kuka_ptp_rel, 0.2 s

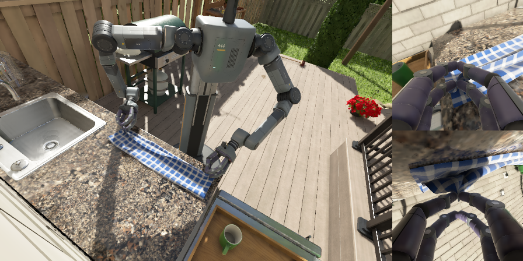R joints 36 94 -147 100 -80 -100 104, 166 -559 75, 95 -24 -20, 29 91 29, 0, tips 22 -9 177, 22 11 177, -22 8 177, -22 -7 177. L joints 36 39 -75 98 -142 7 -98, 549 -147 67, 49 -79 -37, -87 -42 -27, 0, tips 22 6 177, 22 -7 178, -22 -11 176, -22 8 177. Torso joints 833. Camera 1010 -460 864, -66 28 -69, 26 96 14

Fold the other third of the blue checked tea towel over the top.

R: PTP_REL {A1 -0.06, A2 -0.14, A3 -0.11, A4 -0.08, A5 0.09, A6 -0.23, A7 0.04}
R: GRIP(0.6)
L: PTP_REL {A1 -0.23, A2 0.04, A3 0.19, A4 0.16, A5 -0.15, A6 0.08, A7 -0.04}
